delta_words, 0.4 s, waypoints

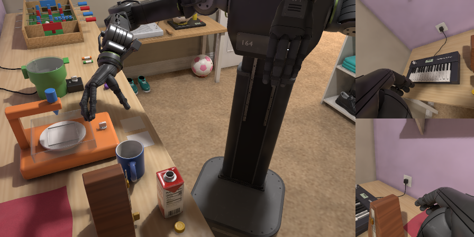R -158 392 546, 33 76 -56, -70 -20 -69, 81, tips 13 -10 103, 18 89 104, 3 90 105, -11 90 102, -24 88 86. L 177 232 466, 0 100 0, 38 0 93, 81, tips 13 10 103, 18 -89 104, 3 -90 105, -11 -90 102, -24 -88 86. Camera 644, 1 60 80, 100 -1 0

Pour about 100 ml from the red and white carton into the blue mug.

R right 51 down 48 near 32 tipnear 13 cw 8 tipright 14t500500500i500500500m500500500r500500500 L right 0 tipaway 0
